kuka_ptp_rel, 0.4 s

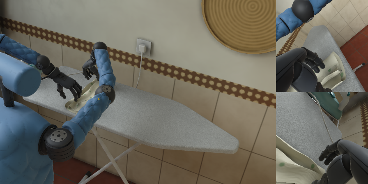R joints 112 8 -74 48 92 -81 -46, 712 -41 934, 19 -22 -96, 14 97 -20, 50, tips 17 13 124, 27 80 125, 6 80 125, -16 80 121. L joints 149 22 -122 114 122 -20 -11, 496 -36 932, 19 -11 -97, -13 98 -14, 50, tips 17 -13 123, 27 -81 124, 6 -80 124, -16 -80 121. Torso joints 175. Camera -645 -861 1930, 77 31 -56, 42 -91 7

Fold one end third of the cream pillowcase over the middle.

R: PTP_REL {A1 2.06, A2 -1.70, A3 2.97, A4 -2.71, A5 1.59, A6 -1.06, A7 -0.27}
R: GRIP(50.1)
L: PTP_REL {A1 2.37, A2 3.29, A3 3.76, A4 -0.61, A5 2.61, A6 -8.25, A7 -0.63}
